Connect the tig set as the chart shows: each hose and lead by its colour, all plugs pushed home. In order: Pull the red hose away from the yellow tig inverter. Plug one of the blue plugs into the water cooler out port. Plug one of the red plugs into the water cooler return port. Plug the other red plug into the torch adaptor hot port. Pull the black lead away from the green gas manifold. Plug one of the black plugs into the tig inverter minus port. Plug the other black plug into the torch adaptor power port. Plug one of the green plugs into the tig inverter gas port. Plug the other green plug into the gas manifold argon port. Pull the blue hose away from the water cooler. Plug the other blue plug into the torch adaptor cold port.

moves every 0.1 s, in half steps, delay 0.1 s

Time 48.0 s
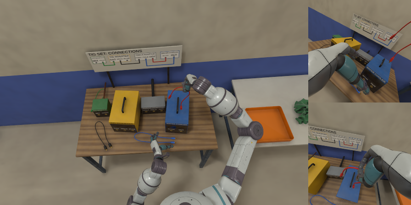C559 R530793448465594504517502599000t525548633i528566636m509556578e629806373 L493862381551561561574505433119t521514652i530370654m506370654e435921277

hold
hold
hold
hold
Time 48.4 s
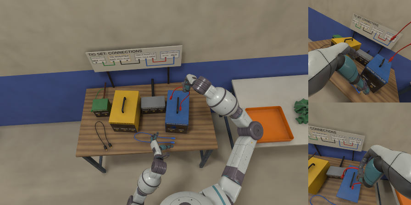C559 R530793448465594504517502599000t525548633i528566636m509556578e629806373 L493862381551561561574505433119t521514652i530370654m506370654e435921277

hold
hold
hold
hold
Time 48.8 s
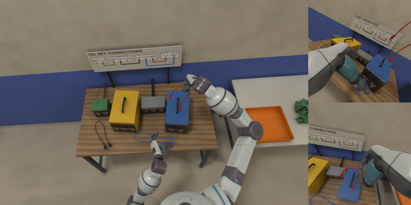C559 R530793448465594504517502599000t525548633i528566636m509556578e629806373 L493862381551561561574505433119t521514652i530370654m506370654e435921277

hold
hold
hold
hold
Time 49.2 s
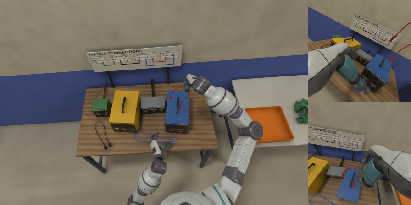C559 R530793448465594504517502599000t525548633i528566636m509556578e629806373 L493862381551561561574505433119t521514652i530370654m506370654e435921277

hold
hold
hold
hold
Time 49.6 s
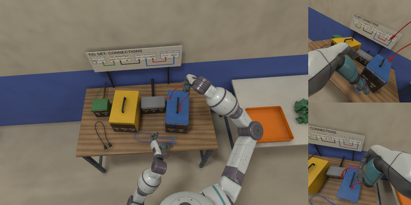C559 R530793448465594504517502599000t525548633i528566636m509556578e629806373 L493862381551561561574505433119t521514652i530370654m506370654e435921277

hold
hold
hold
hold
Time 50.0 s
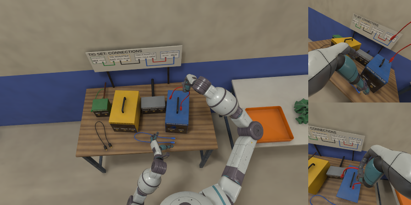C559 R530793448465594504517502599000t525548633i528566636m509556578e629806373 L493862381551561561574505433119t521514652i530370654m506370654e435921277

hold
hold
hold
hold
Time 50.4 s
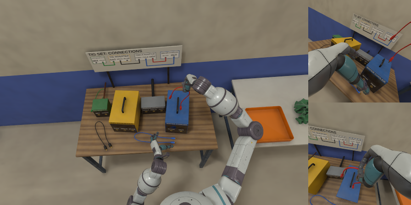C559 R530793448465594504517502599000t525548633i528566636m509556578e629806373 L493862381551561561574505433119t521514652i530370654m506370654e435921277

hold
hold
hold
hold
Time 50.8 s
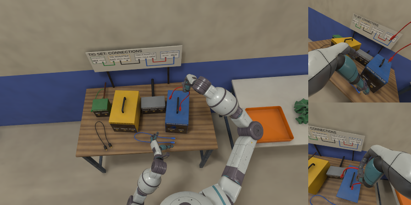C559 R530793448465594504517502599000t525548633i528566636m509556578e629806373 L493862381551561561574505433119t521514652i530370654m506370654e435921277

hold
hold
hold
hold
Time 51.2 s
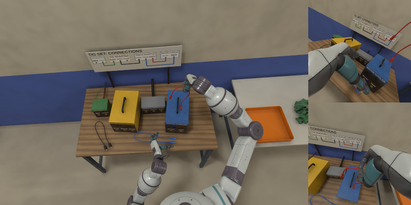C559 R530793448465594504517502599000t525548633i528566636m509556578e629806373 L493862381551561561574505433119t521514652i530370654m506370654e435921277

hold
hold
hold
hold
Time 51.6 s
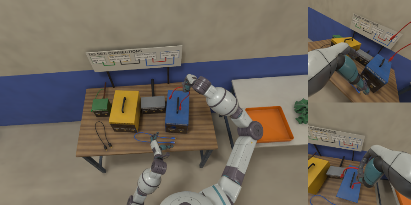C559 R530793448465594504517502599000t525548633i528566636m509556578e629806373 L493862381551561561574505433119t521514652i530370654m506370654e435921277

hold
hold
hold
hold
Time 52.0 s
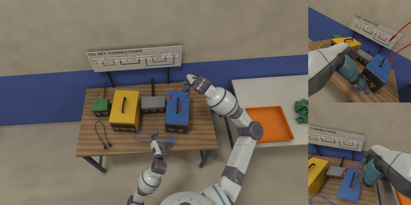C559 R530793448465594504517502599000t525548633i528566636m509556578e629806373 L493862381551561561574505433119t521514652i530370654m506370654e435921277

hold
hold
hold
hold
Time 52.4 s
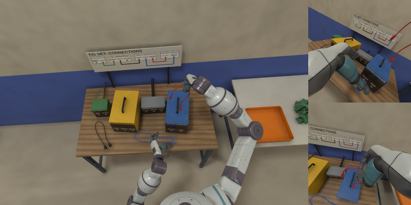C559 R530793448465594504517502599000t525548633i528566636m509556578e629806373 L493862381551561561574505433119t521514652i530370654m506370654e435921277

hold
hold
R495504501 L476508502497500501500e463490496
R491506504 L450516502493500500500e441486485
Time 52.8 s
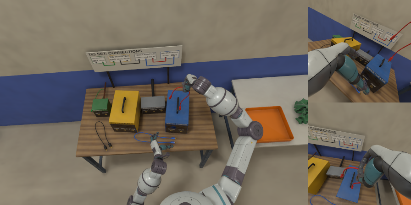C559 R530793448465594504517502599000t525548633i528566636m509556578e629806373 L493862381551561561574505433119t521514652i530370654m506370654e435921277

R479510508502502501500 L423522503489500498500e439488473
R472512511502504501500 L410524502489498498500e425482466
R466522514503506499500 L404528500488500500500e414476460
R459526517503506499500 L401528498486502501500e419474456
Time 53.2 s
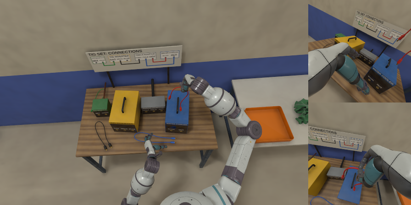C559 R527795450465593505518501598000t525548633i528566636m509556578e627807374 L479867381551565557575500434119t521514652i530370654m506370654e422917272

R449540518503508499500 L399524493484506500500e425474450
R444556520504510498500 L399522486483512501500e424470447
R437572518505512496500 L404518477485516502500e424468447
R436576517507514497500 L409514473485518502500e425464450
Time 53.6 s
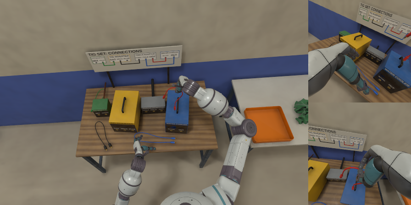C559 R517803454466594509523499597000t525548633i528566636m509556578e620809378 L459872379553571547571493430119t521514652i530370654m506370654e405912262

R432584515505516496500 L415512470485518502500
R433586513504518493500 L419508465485520502500
R435588510504522493500 L418510462485520502500
R436590506502524492500e431524521 L415514458486520501500
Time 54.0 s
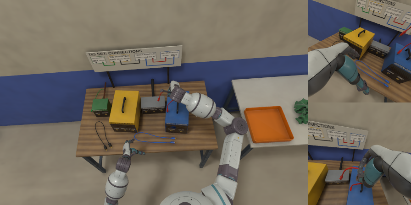C559 R503821458471594515534495594000t525548633i528566636m509556578e609816383 L441875372557576531561486422119t521514652i530370654m506370654e391904251

R438588502502524492500e428520519 L413518454485518498500
R443584498501526491500e424522517 L411518451483514497500
R449582495500528493500e422528516 L409520450484512495500
R454580495499528495500e423530514 L411522451485512493500
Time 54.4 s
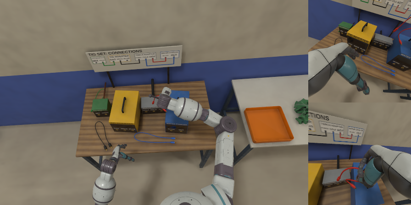C559 R491839458479596521550492586000t525548633i528566636m509556578e594821387 L422879362561578515551476417119t521514652i530370654m506370654e380895238

R461572495498528496500e427528509 L417522452485510493500
R466564494497530498500 L424520456486508496500
R471554494497530501500 L432518461488506497500
R473550495499528502500 L444518466489506495500
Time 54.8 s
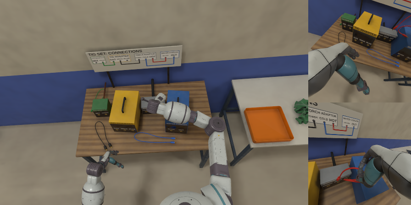C559 R482854457486596523567492574000t525548633i528566636m509556578e579827389 L405883351565576502543466417119t521514652i530370654m506370654e375889227

R476536497500526504500 L457512474490504497500
R479522499499524506500e458510500 L471508482494502499500
R484512500499520506500e468492502 L486504492
R487506499501518505500e476478504 L495502497
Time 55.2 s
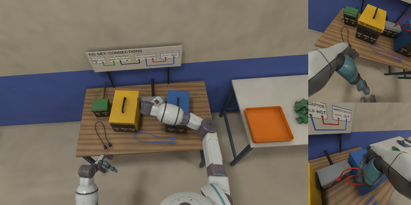C559 R477862457488596524580495560000t524548633i528566636m509556578e568832389 L395886345567574496540459418119t521514652i530370654m506370654e372885222

R489498498501516505500e482476503
R491498499501514505500e486482501
R493500500500510504500e488486500
R495500501501508503500e492484502
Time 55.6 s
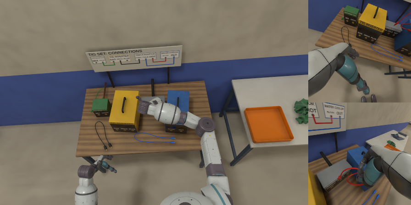C559 R475863457487595527587498549000t524548633i528566636m509556578e564828389 L394886345567574495540459418119t521514652i530370654m506370654e372885221

R495500501501506503500
Re499484502
Re502478501
hold
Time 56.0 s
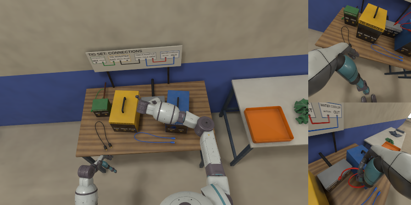C559 R473863457486595528589500546000t524548633i528566636m509556578e563825390 L394886345567574495540459418119t521514652i530370654m506370654e372885221

Re502490501
R500502500499500502500
hold
hold
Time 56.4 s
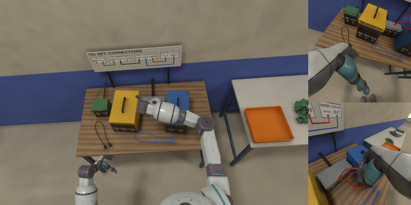C559 R474863457486595528589500546000t524548633i528566636m509556578e563822390 L395886345567574495540459418119t521514652i530370654m506370654e372885221

hold
hold
R496526495e497490501
R493552489498502499500e496494500
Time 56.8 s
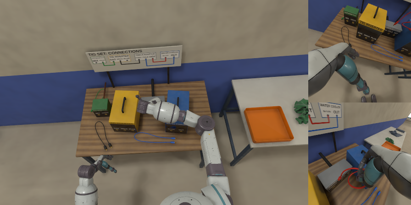C559 R474863457486595527589500546000t524548633i528566636m509556578e563822390 L395886345567574495540459418119t521514652i530370654m506370654e372885221

R492568486497502498500e491514499
R490568482497500498500
R488566477497500498500
R485562467497500498500
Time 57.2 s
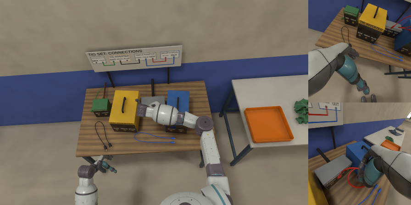C559 R472876454487596526589500545000t524548633i528566636m509556578e562825390 L394886345567574495540459418119t521514652i530370654m506370654e372885221

R480562460497500498500
R474566449497500498500e481534493
R470566445497500498500e478532494
R471564443497500498500e476534493 L500500500
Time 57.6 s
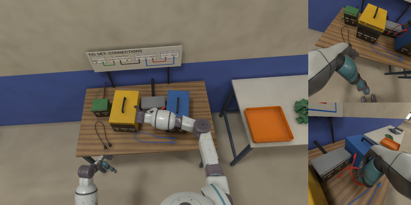C559 R468889446489597523589500545000t524548633i528566636m509556578e558833388 L395886345567574495540459418119t521514652i530370654m506370654e372885221

R471564443e476538490
R470562445496500500500e474538489
R471564447e472538488
R473568451
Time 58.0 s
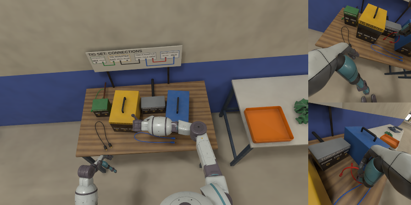C559 R462902434489597521589500545000t524548633i528566636m509556578e553840386 L395886345567574495540459418119t521514652i530370654m506370654e372885222

R474562458498500499500
R476558462
R478560463
R479560466e476530485
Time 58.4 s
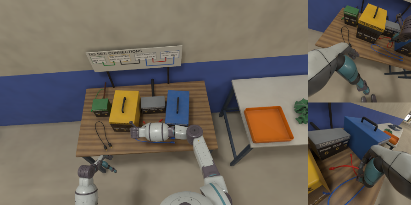C559 R457915425490597520590500545000t524548633i528566636m509556578e548849383 L395886345567574495540459418119t521514652i530370654m506370654e372885222

R479560466e473528486
R477558468
R477562465498498499500
R476560467
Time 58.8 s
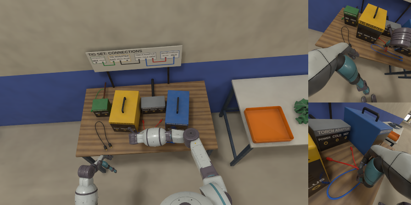C559 R452929417490598520590500544000t524548633i528566636m509556578e543856380 L395886345567574495540459418119t521514652i530370654m506370654e372885222

R477560468
R479562466e471530478
R480558467e473526479
R482550472500500500500e475524480
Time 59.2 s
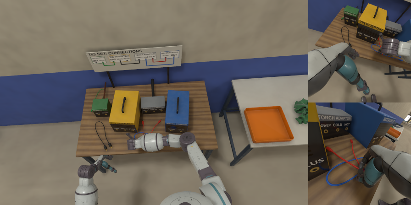C559 R447942410491598519589500545000t524548633i528566636m509556578e536863375 L395886345567574495540459418119t521514652i530370654m506370654e372885222

R487540478
R489528484
R495512492
hold
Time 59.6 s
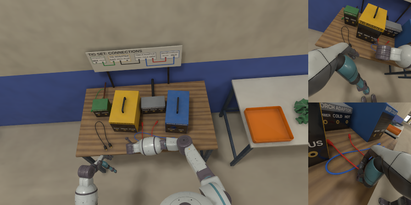C559 R444951405491598519589500545000t524548633i528566636m509556578e532867372 L395886345567574495540459418119t521514652i530370654m506370654e372885221

hold
hold
Rt503517490i504484488m500499501
Rt501502497i501500495m500499506
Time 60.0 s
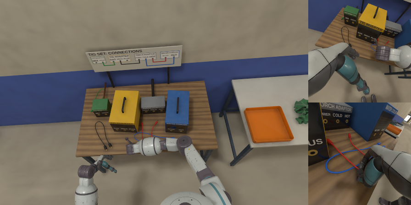C559 R444951405491598519589500545000t524548633i528566636m509556578e532868371 L395886345567574495540459418119t521514652i530370654m506370654e372885221

Rt500482500i498520499m500498512
Rt500476502i497525500m500500510
Rt499477503i496524502m500500508
Ri498511501
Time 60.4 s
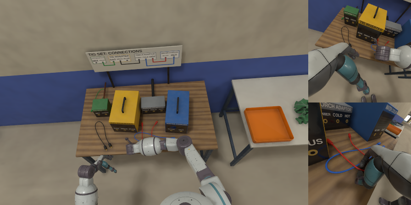C559 R443951405491598519589500545014t524534634i526583635m509554589e532868371 L395886345567574495540459418119t521514652i530370654m506370654e372885221

Rt500496499
hold
Ri500499500
hold
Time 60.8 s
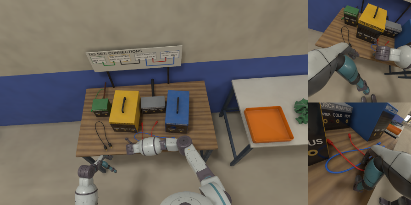C559 R443951405491598519589500545031t524523634i524594636m509554593e532868372 L395886345567574495540459418119t521514652i530370654m506370654e372885221

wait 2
Li499500500m500505500
Li497500500m500529496
Li494500499m501561476
Li493500499m502562452
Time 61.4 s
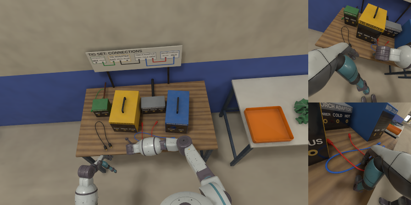C559 R443951405491598519589500545030t524523634i524593636m509554593e532868372 L395886345567574495540459418118t521514652i529370654m506380654e372885221

Lm502539449
Lm502515469
Lm501504489
Lm500502493
